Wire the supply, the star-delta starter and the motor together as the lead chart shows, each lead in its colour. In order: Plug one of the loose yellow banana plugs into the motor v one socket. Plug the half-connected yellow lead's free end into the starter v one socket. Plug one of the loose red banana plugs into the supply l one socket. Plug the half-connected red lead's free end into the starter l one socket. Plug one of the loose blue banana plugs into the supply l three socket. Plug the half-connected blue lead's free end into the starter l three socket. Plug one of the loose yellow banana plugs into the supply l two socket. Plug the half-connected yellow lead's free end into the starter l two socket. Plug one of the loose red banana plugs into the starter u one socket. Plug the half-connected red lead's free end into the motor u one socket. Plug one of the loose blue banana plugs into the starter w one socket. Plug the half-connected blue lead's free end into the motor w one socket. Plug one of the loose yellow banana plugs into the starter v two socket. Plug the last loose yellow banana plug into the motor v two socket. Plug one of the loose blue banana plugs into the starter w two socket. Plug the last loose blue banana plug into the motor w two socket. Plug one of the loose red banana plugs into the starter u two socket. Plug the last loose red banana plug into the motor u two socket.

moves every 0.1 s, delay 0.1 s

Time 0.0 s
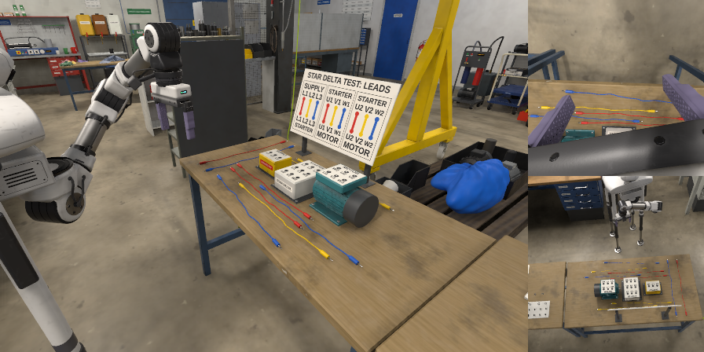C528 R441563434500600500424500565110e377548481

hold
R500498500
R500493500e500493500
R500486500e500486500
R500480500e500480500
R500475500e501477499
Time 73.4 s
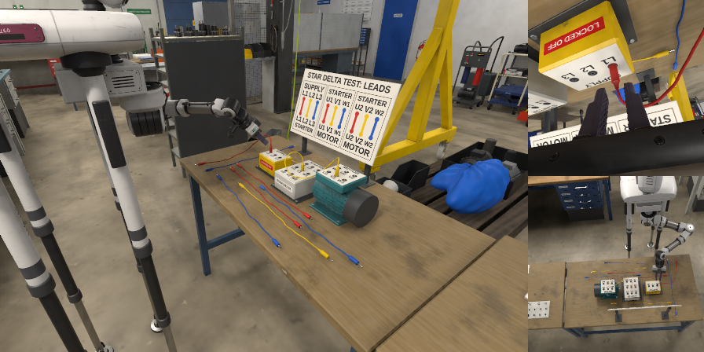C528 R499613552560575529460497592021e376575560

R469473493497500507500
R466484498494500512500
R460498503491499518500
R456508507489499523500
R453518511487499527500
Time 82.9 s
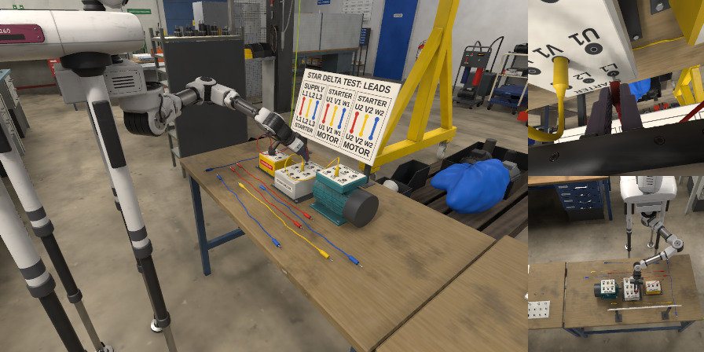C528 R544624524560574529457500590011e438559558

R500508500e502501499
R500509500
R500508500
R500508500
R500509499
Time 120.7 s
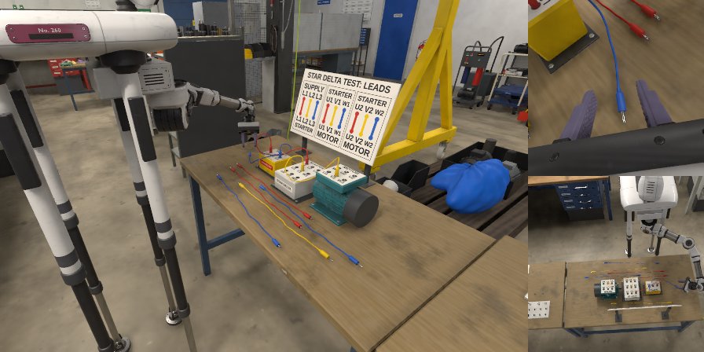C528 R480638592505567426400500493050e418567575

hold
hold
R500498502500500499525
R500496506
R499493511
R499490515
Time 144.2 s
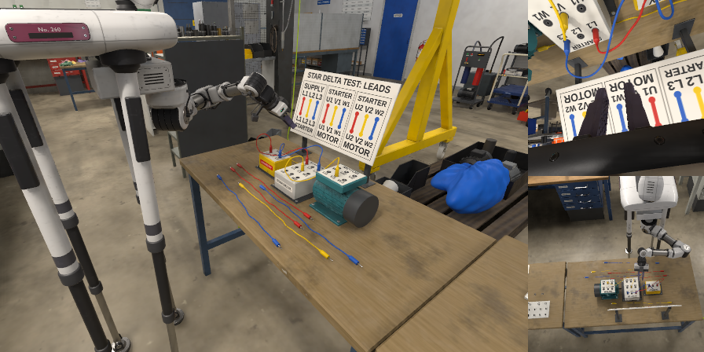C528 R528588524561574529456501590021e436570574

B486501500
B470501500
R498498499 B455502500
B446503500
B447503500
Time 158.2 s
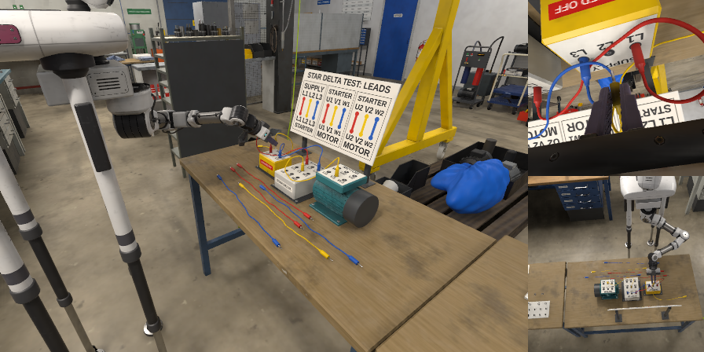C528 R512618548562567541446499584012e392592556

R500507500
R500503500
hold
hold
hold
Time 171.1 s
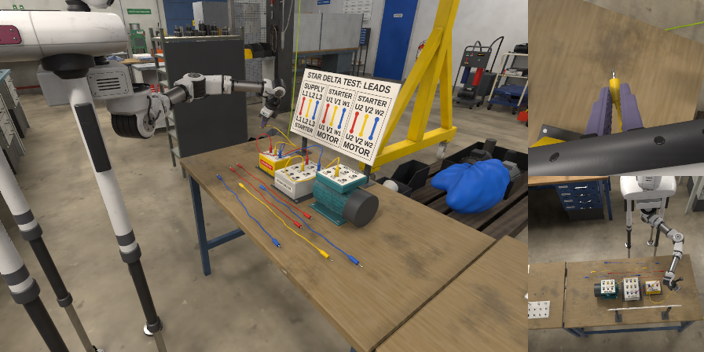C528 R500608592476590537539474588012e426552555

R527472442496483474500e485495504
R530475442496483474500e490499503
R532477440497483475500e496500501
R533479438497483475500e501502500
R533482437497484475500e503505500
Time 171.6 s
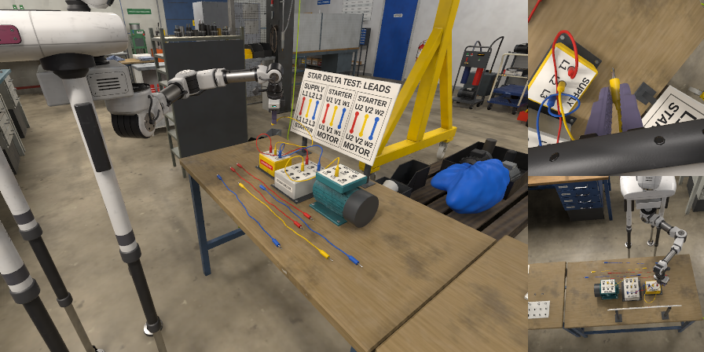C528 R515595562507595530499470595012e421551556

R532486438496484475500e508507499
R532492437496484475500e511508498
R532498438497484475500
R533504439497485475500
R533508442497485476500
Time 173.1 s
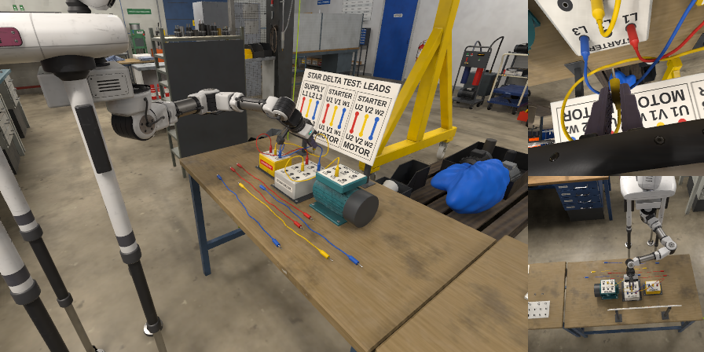C528 R550607516555574538444500583012e444568547

hold
R499500500
hold
hold
R502501502500500499500
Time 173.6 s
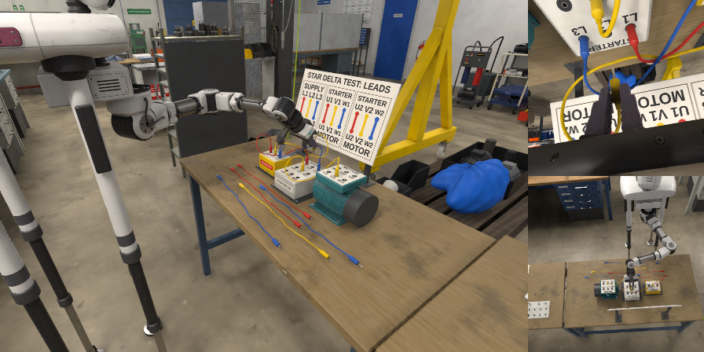C528 R550607516555574538444500583012e444568547

R504503503
R505508505
R505512505
R504517503
R502519500500500499500
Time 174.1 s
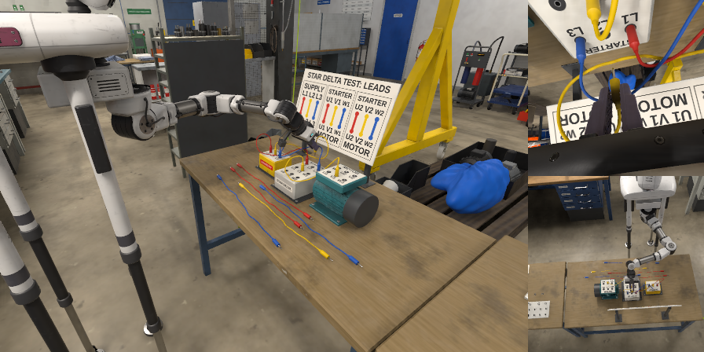C528 R552611518556574537444501583012e444571547

R500520499e499509500
R498519499e499506500
R496512498e499505500
R493507496e496504502
R494502496
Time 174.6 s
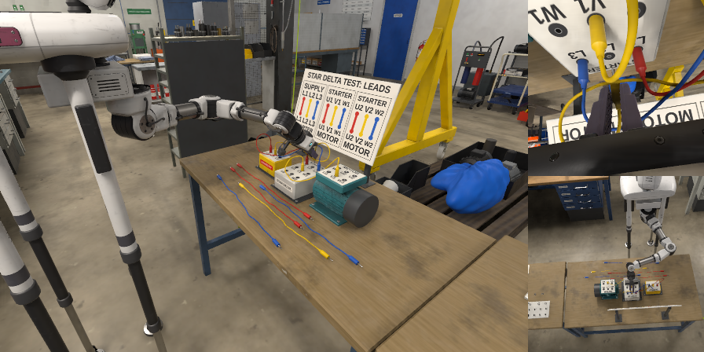C528 R550619517557573538443501582012e443574547

R496501497
R498500498
hold
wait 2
R500501500
R500502499
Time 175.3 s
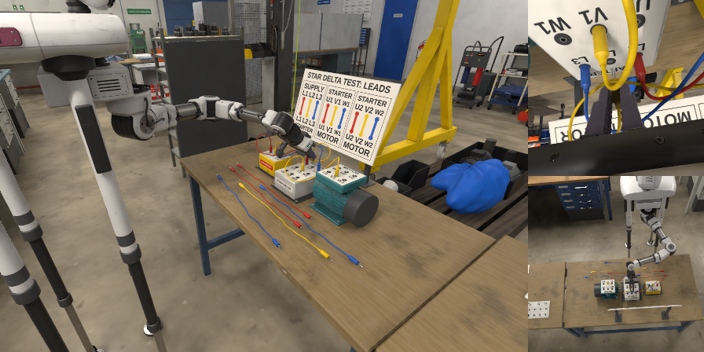C528 R549619517557573538443501582012e443574547

R500504499
R500504499
R500505499
R500505499
R500505500
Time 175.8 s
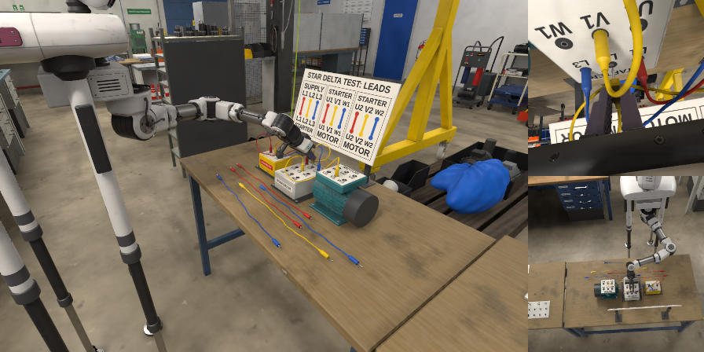C528 R549621516557573538443501582012e443576547

R500505500
R499505500
R500506499
R500507500
R500508500
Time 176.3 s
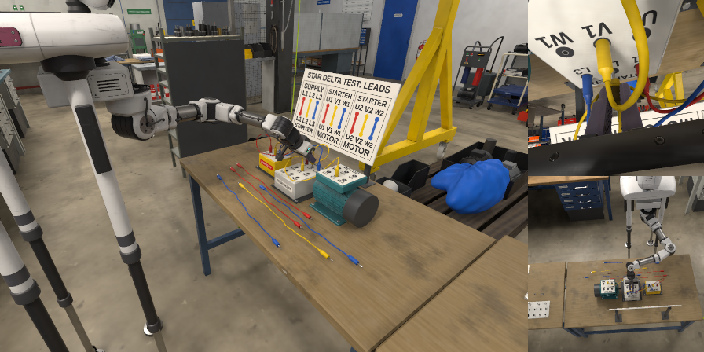C528 R549623516557573538443501582012e443577547

R500510500
R500510500499500501500
R500510500
R501511500
R500512501
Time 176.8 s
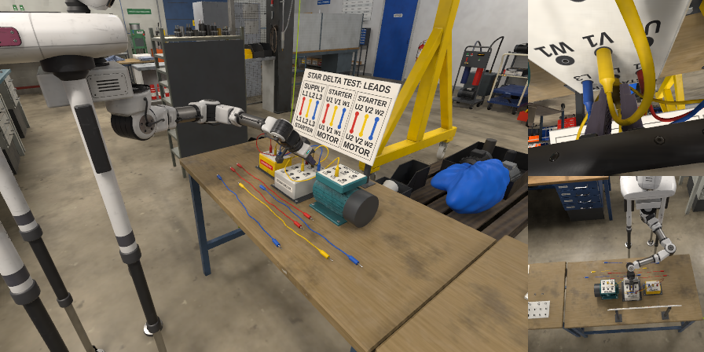C528 R549625516557573538444502583012e442579547

R500511501
R500510501
R500509500e502499499
R500507500
R500505500
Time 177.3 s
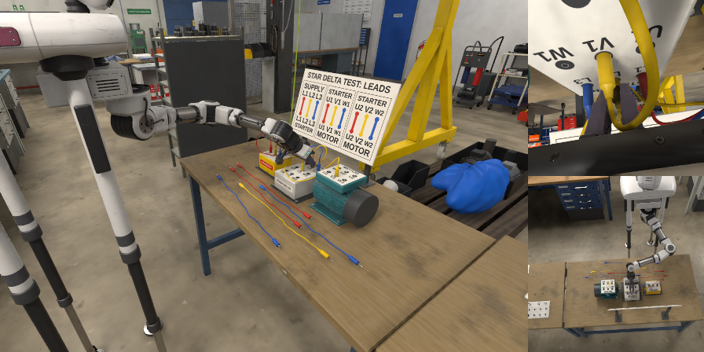C528 R549626516558572538444502583012e443579547

R500503500
R500501500
R500498500
R500497500
hold
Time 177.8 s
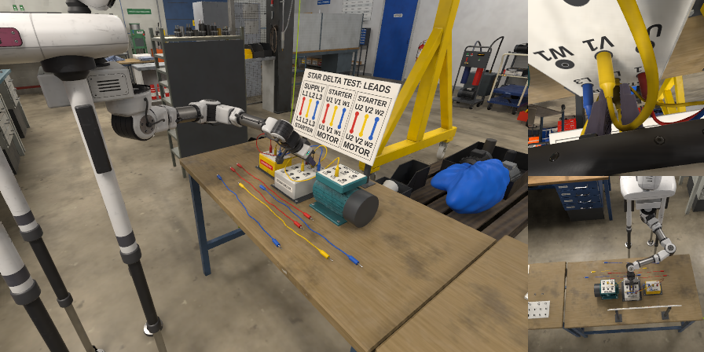C528 R549626516556574537444501583012e443578547

R499498500
hold
hold
R500500500500500500500
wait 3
R500500500500500500514
R500500500500500500509
hold
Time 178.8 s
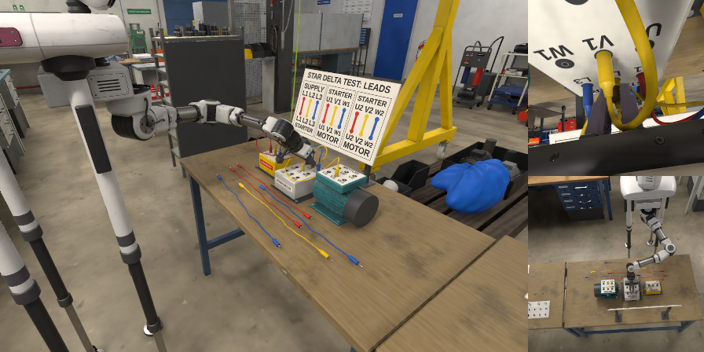C528 R549626516556574537444502583012e443578547

hold
hold
hold
R500500500
R499498499
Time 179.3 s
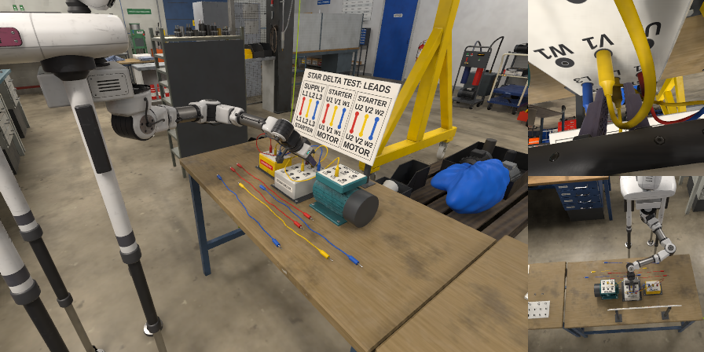C528 R549626516556574537444502583020e443578547

R497495498
R494489496
R490483494
R484474490e494487505
R479467489e494483505
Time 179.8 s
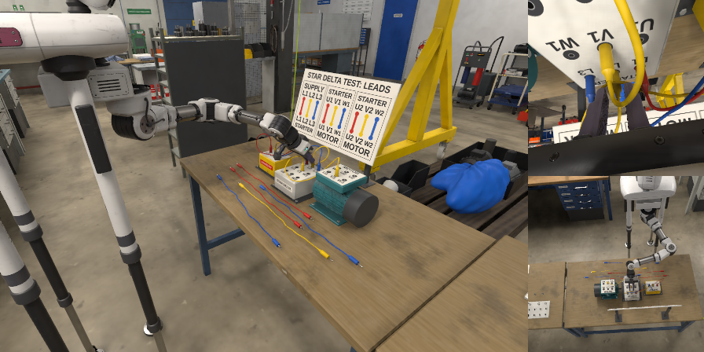C528 R545619514556574537444502583021e441576548

R477460487501500500500e493478506
R476461487501501502500e495477504
R472465490501503505500
R467473496502506509500
R461484504503510513500
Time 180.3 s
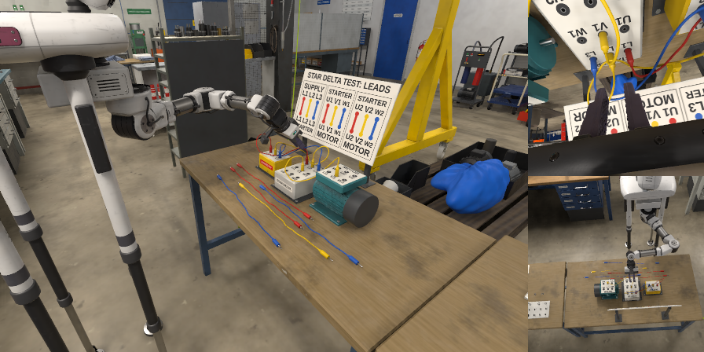C528 R531601509553577536447497585021e436565551

R458494511504513518500
R455503516504516522500e469483511
R454509518505518524529
R453514520505518525500
R453517521505518526500
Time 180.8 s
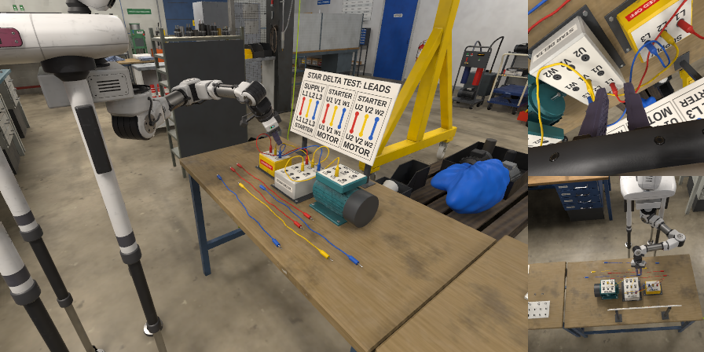C528 R509602516533589531477476594021e422558556

R456519522505518527500
R459519523505519526500e482491503
R462519523505519526500e486484501
R463519522505519526500e490472498
R464518522506518526500e496473496
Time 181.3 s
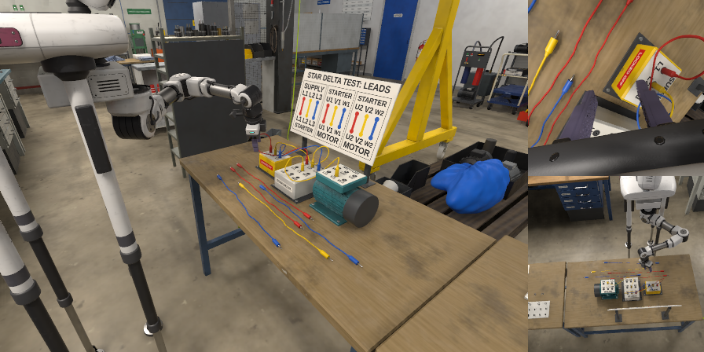C528 R489612527502594534522466592050e413551558

R465518522506518525500e498483497
R467518522505518525500e501493498
R470517522505518525500e506483495
R472516522505518525500e511478492
R474516521506518525500e513483493
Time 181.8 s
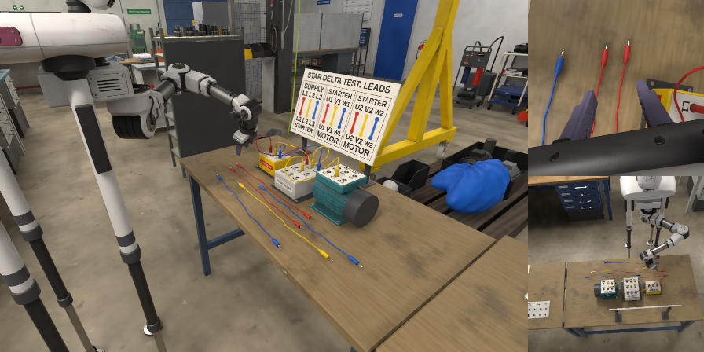C528 R473621539475585547562477575050e414542555

R477517520505517523500e513497496
R480518518504516521500e514503497
R484520515504513517500
R488522512503510513500
R493522508502506508500
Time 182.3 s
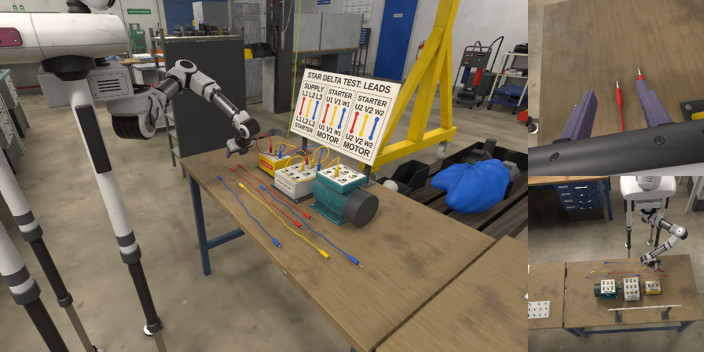C528 R463631547462570561583497555050e421543554

R496520504501503504500
R498515500
R499510499
R500504500500500500500
hold
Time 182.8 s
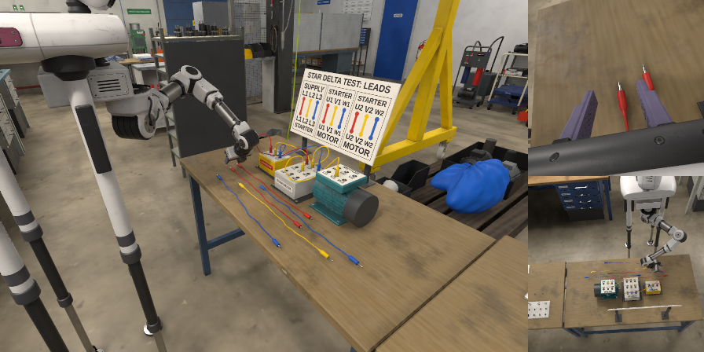C528 R462637548461568563585500553050e423548555

hold
R500501500500500500473
R501502500
R501505500
R501509501
R500513501
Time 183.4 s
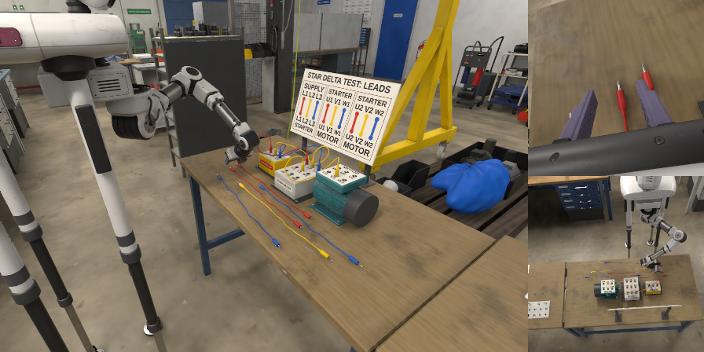C528 R462639548461567563585500553048e424550555

R501516502
R501517502e507510499
R501515501
R499512501
R499508500500500500500
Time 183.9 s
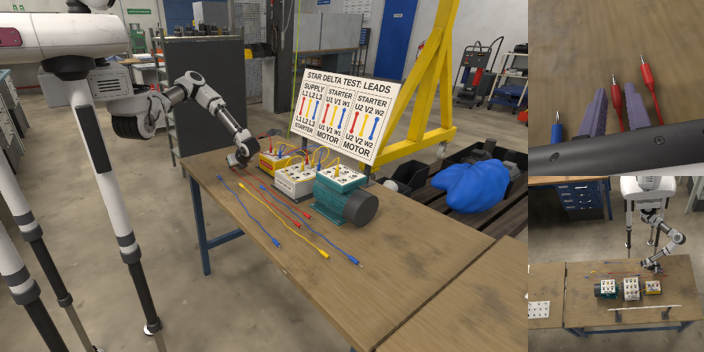C528 R463646549461567563585500553023e426554555

R500505500
hold
R500501500
R500500500500500500477
hold
R500500500
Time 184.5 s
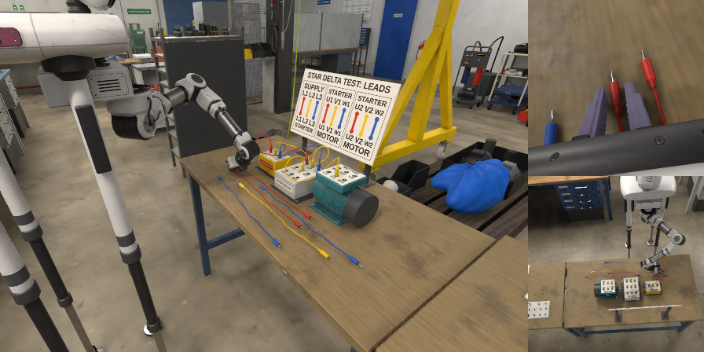C528 R463648549461567563585500553023e426555555

hold
hold
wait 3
R500498500
R500495500
R500490501
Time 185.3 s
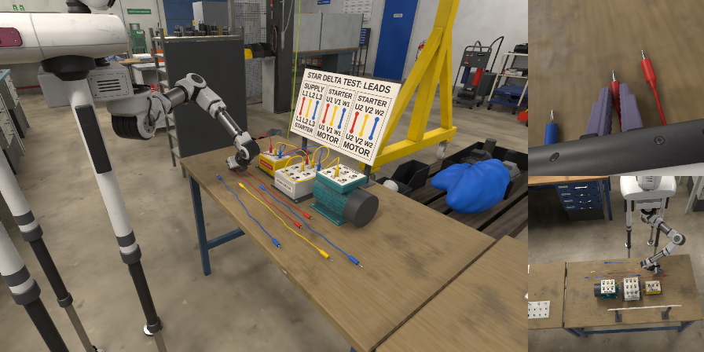C528 R462648549461567563585500553011e426555555

R500485501
R501479499500499499500
R502475496499498497500
R506473492498495494500e491482499
R511474488497492490500e491483499
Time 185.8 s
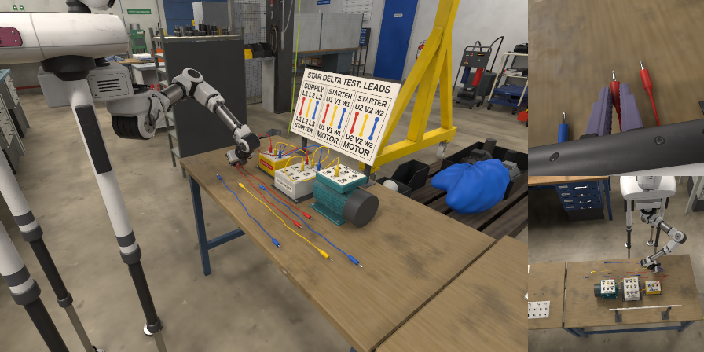C528 R463638548462569562584498554011e422548555

R517477485496489485500
R520481483495486481500
R523484480494484478500
R525485479493483476500
R527485478493483475500
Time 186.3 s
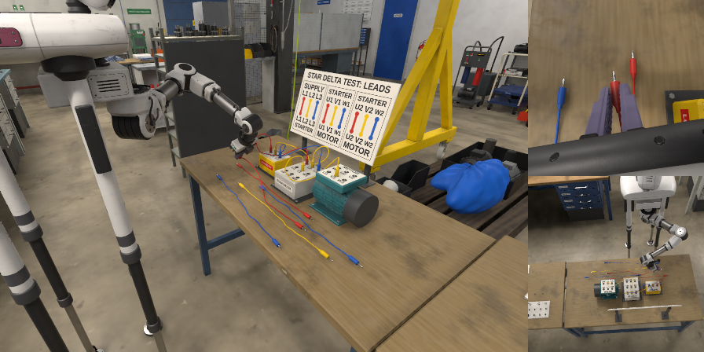C528 R473628540473584548566480572011e416546556

R528485478493483475500e487504504
R528486478493483475500e490506503
R529486478493483475500e490509504
R529486477493483475500e493509503
R529485476493483475500
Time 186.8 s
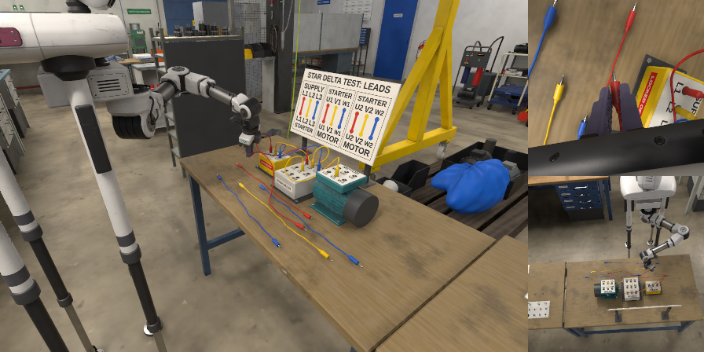C528 R487620528501595532529469590011e411549558

R529483476493483475500
R529482476492483475500
R528482477492483475500
R527483478493483475500
R526483481493483475500e506512500
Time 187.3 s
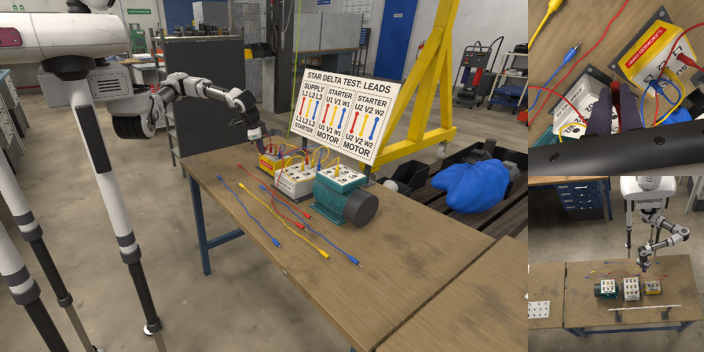C528 R501611516533591525488478597011e412556558

R527484484494484476500
R529485487494486479500
R531488491495488482500
R534493500496491486500
R536498507498494491500e518509496
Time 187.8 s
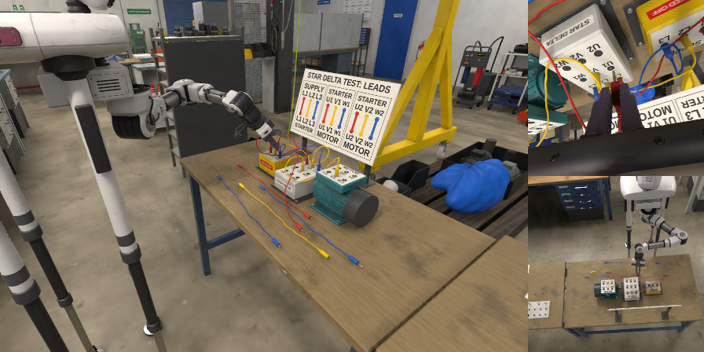C528 R515604510557577528459497591011e419563557

R535502514499496495500e514504497
R531504516e512503497
R524507513e510504497
R518507509
R510507505
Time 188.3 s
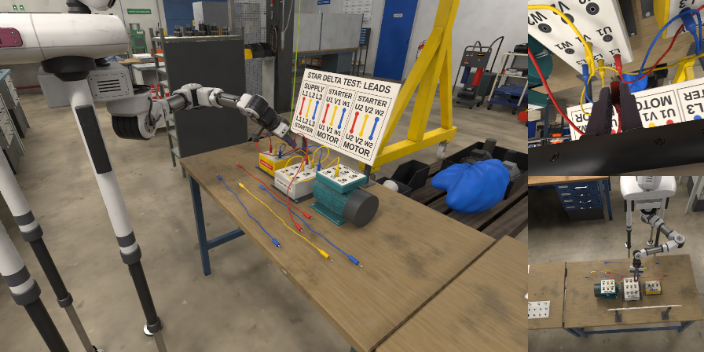C528 R531606516561574529455501589011e426565556

R505504502
hold
R500501500
hold
hold
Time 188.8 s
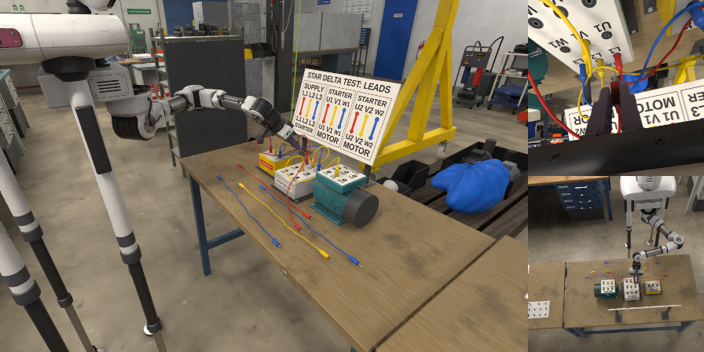C528 R533608516561574529455501589011e426566555

hold
R500504499
R501509499
R501516499499500499500
R501520499
R500521500e499509500
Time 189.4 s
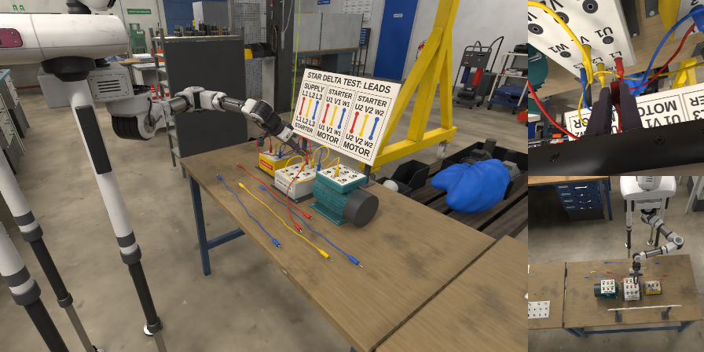C528 R533612516561574529455502589011e426570555

R499519499e499508500
R499513500e499506500
R499509500
hold
R500502500
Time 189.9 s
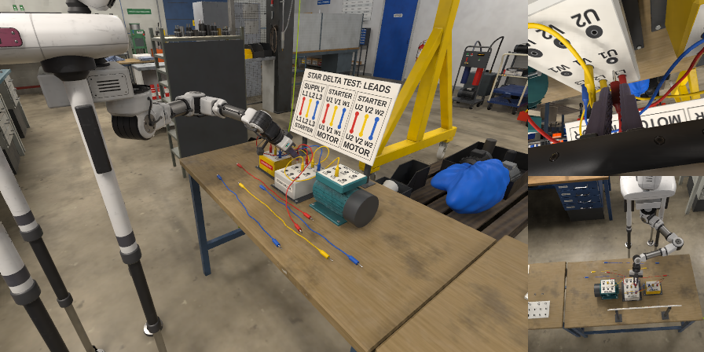C528 R533619516561574529455502589011e426572555

hold
hold
hold
R500502500
R500504500
R500505500
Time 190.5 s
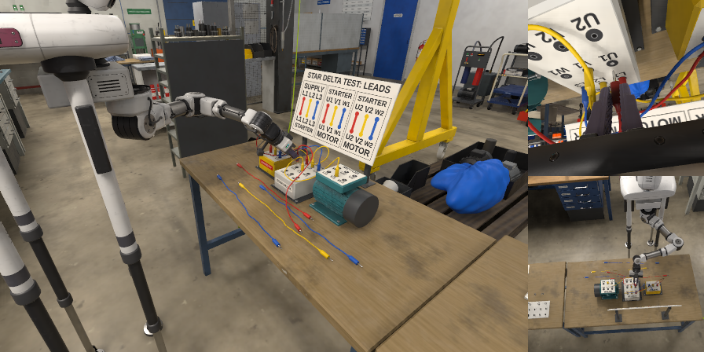C528 R533620516561574529455502589011e426573555

R500505500
R501505500
R501505500
R501506500
R500507500
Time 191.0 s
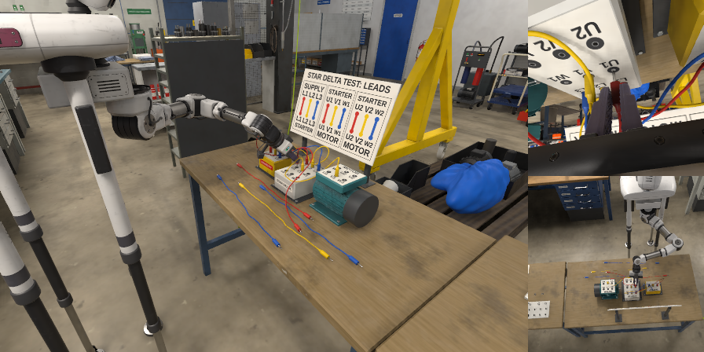C528 R533623516561574529455502589011e426575555

R500507500
R500510500
R501508500
R501508500
R501507500
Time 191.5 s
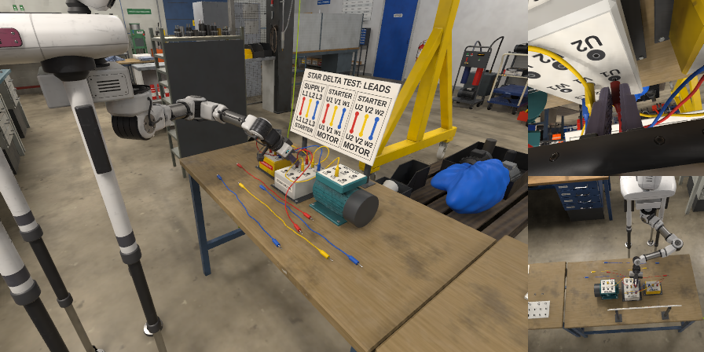C528 R533626516561573529455502589011e426577555

R501509500e500501500
R501510500
R501511500
R501511500
hold
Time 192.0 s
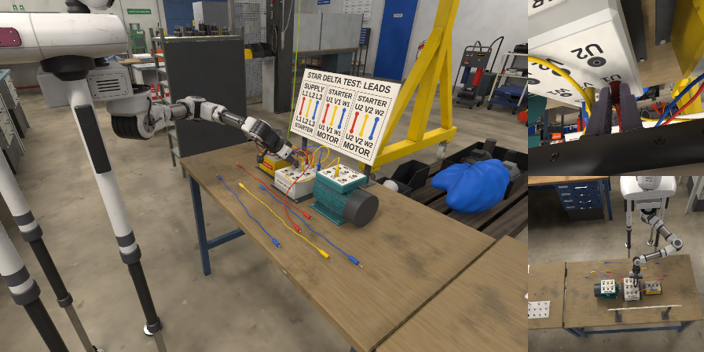C528 R533627516562572530455502589011e426577555

hold
R501509499
R500507499
R500505499
R500503499
R500501499
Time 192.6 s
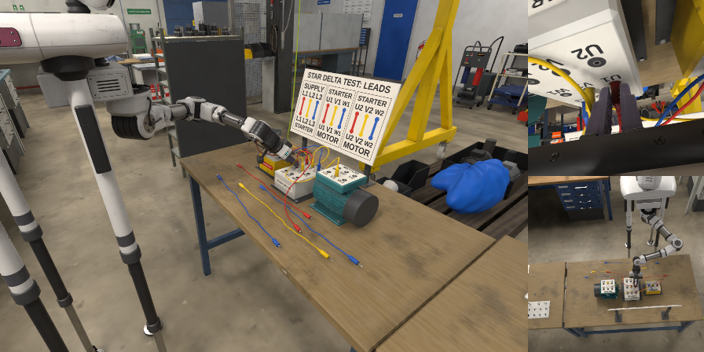C528 R533627516562572530455502589011e426577555

R500499499
hold
R500500499
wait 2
R500500499500500500514
R500500499500500500510
hold
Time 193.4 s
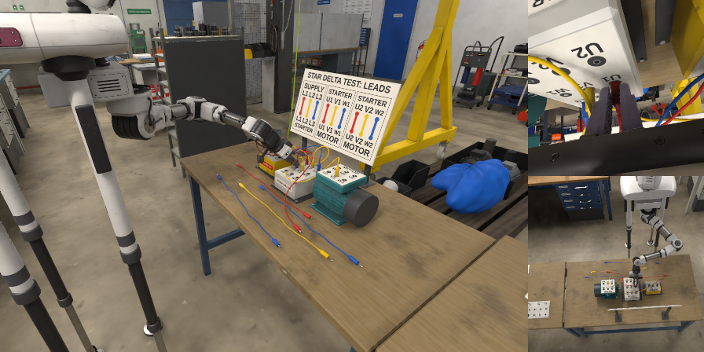C528 R533627516561573530455502589011e426577555

hold
hold
hold
R499499501
R498497501
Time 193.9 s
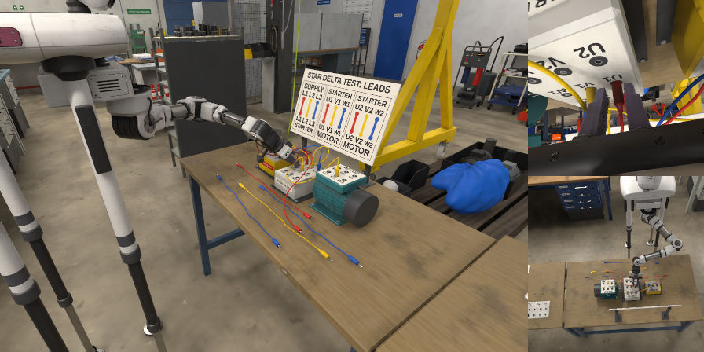C528 R533627516561573529455502589021e426577555

R496493499
R493488497
R489481494e495488503
R484474491e493483504
R480468489e492481504
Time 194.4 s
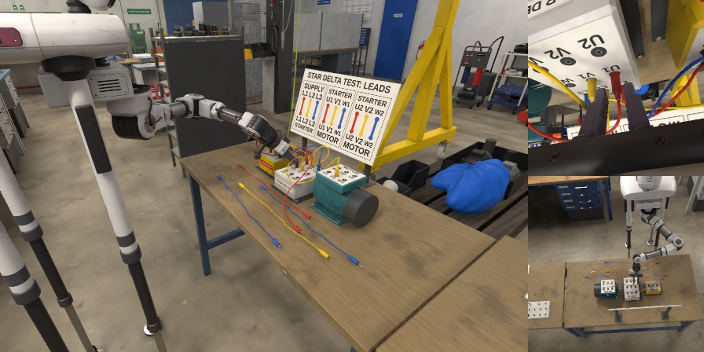C528 R528619514561573529455502589021e424572556

R478464487499500501500e493480503
R478465486497498501500e495482502
R481470483495496502500
R486479480491493503500
R492490475486490505500
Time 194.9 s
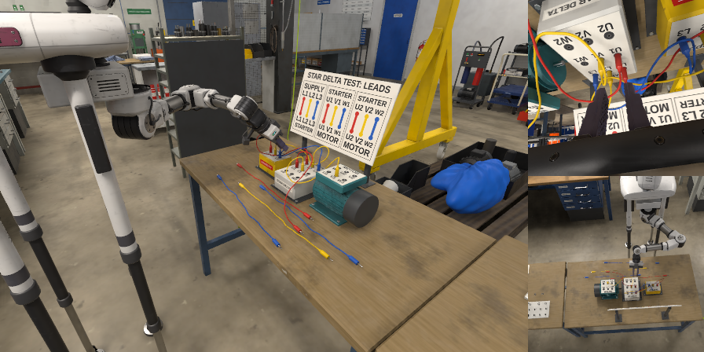C528 R518604506558577527450507587021e423565556

R496500472482488507500
R499509468479485508500e525514491
R502515466477483508500e526519489
R505517465476483508500e524525488
R505518465476483509529e521530488
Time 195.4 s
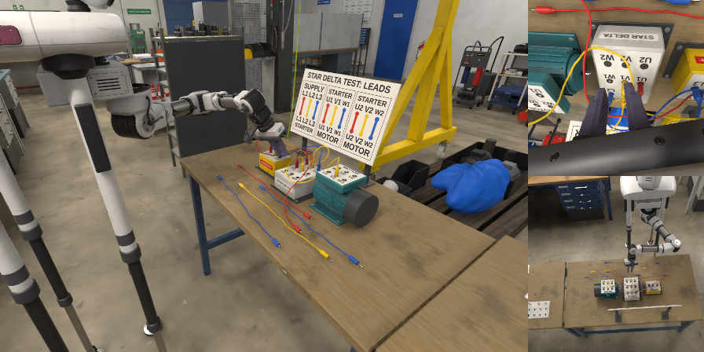C528 R518608490542590509428527564021e435574551

R504517465476483509500e518528487
R504517464476482508500e515529487
R505515464476482508500e512530487
R506514464475483508500e509532486
R507514463475483508500
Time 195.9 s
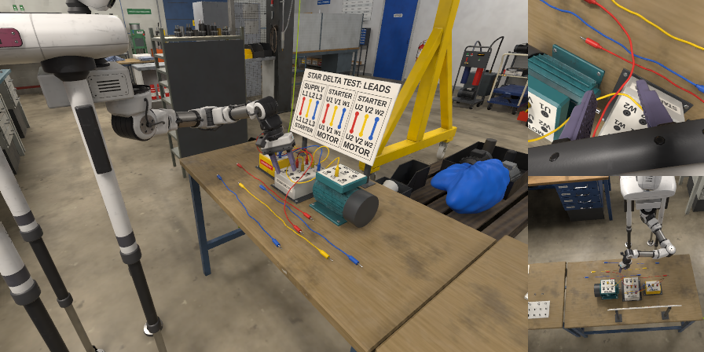C528 R520616472529594481409534525050e443588545

R507515462476483508500
R507514461476483508500
R507513462476483508500
R508511463476483508500e498535482
R508512464476483508500e494535482
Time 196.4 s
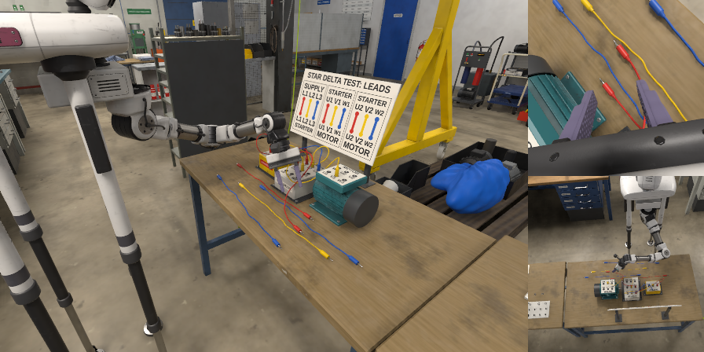C528 R524623453526583451404521484050e444607536

R507515468478484507500e490536482
R505518473481486506500e487536482
R504521479485489505500e486532483
R504522485489492503500e487526485
R503521491493495502500e489519489
